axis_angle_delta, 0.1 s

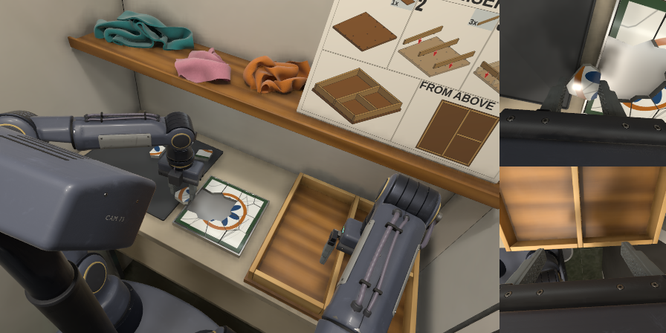R 279 -362 173, 0 0 -100, 0 -100 0, 110. L 366 102 52, 0 0 -100, 13 -99 0, 47. Base. Camera -87 -225 717, 68 21 -70, 40 -91 12

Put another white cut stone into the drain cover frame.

right position: 0.0 0.0 0.0; rotation: 0.33 -0.94 -0.07 0.1
left position: -0.5 -3.6 0.0; rotation: 0.01 0.01 1.00 9.4; gripper: 4.1
base: 0.0 0.0 0.0
